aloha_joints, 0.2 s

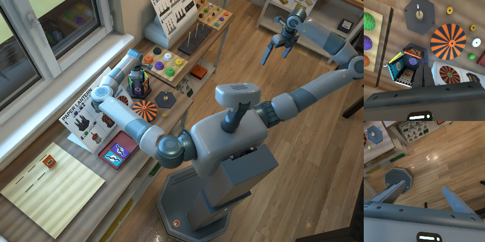R joints 13 112 12 119 -58 100 -148, 360 -484 475, 0 0 -100, 0 -100 0, 128. L joints 81 28 -90 78 -97 84 -67, 702 172 130, 0 0 -100, -89 46 0, 3. Torso joints 734. Base. Camera -291 456 1490, 42 -28 -87, -41 -91 9
[1.413, 0.483, -1.566, 1.354, -1.695, 1.471, -1.172, 0.02, 0.226, 1.954, 0.213, 2.085, -1.015, 1.748, -2.580, 1.00, 0.734, 0.000, 0.000, 0.000]

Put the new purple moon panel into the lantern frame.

[1.411, 0.482, -1.567, 1.355, -1.696, 1.470, -1.171, 0.14, 0.226, 1.954, 0.213, 2.085, -1.014, 1.748, -2.580, 1.00, 0.734, 0.000, 0.000, 0.000]
